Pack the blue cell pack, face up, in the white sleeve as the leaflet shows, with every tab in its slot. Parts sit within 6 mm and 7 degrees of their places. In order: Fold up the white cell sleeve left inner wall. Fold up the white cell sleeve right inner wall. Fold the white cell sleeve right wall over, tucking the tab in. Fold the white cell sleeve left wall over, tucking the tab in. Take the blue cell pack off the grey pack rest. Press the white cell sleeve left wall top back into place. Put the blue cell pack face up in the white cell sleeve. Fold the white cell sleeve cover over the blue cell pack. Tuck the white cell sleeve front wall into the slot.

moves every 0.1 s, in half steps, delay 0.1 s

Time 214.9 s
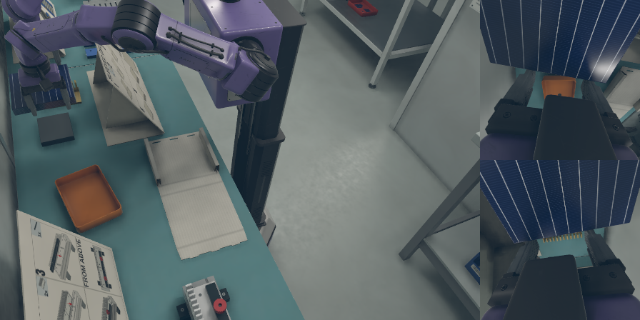C549 R364694504499600502408500460079e413606562 L382694459501600497592500540079e456609436

R526416466 L512416514
R528418467 L512418512
R528420467 L512420512
R528424467 L512422510
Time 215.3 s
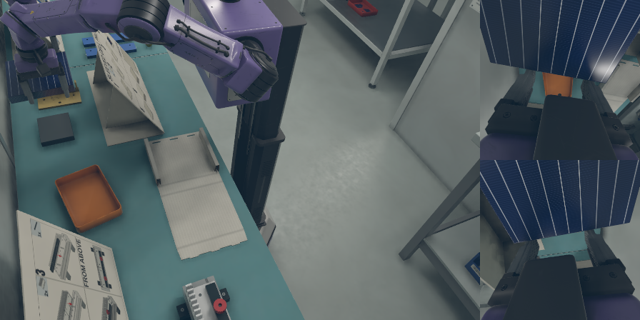C549 R366682502499600502408500460079e417600562 L384681457501600497592500540079e460602434

R528426467 L512424510
R528428467 L514428511
R528432467 L514432511
R528436468 L512436510
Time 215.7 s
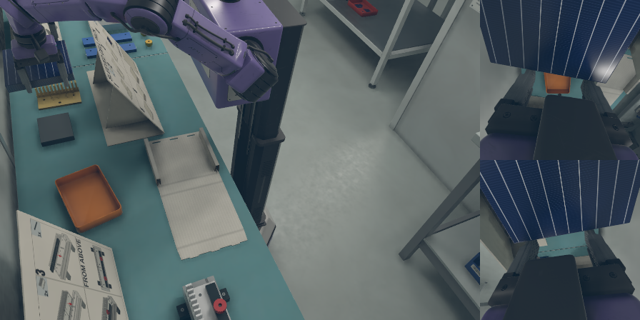C549 R369671500499600502408500460079e420595562 L387670455501600497592500540079e465596432

R528442470 L512442512
R526448470 L510448512
R524454470 L510454514
R521460471 L507462516
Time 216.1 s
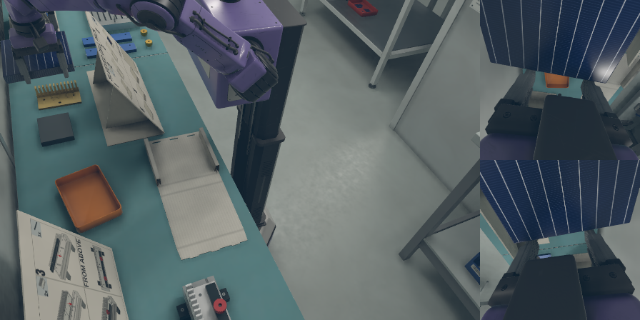C549 R371662498500600502408500460079e423592562 L389661453501600497592500540079e468592431

R521466473 L505468517
R519474475 L503476519
L500482520
R514488478
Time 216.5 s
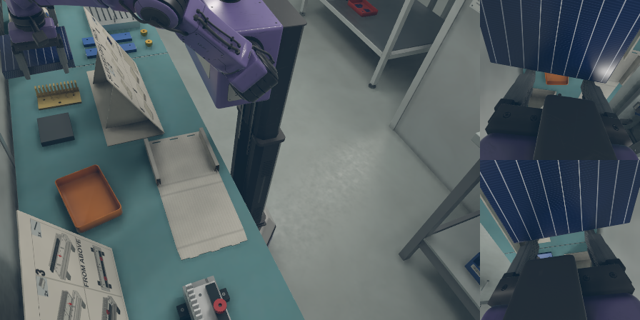C549 R372658497500600502408501460079e425590561 L391657452501600497592500540079e470590430

hold
hold
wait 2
B499500501
B498500501
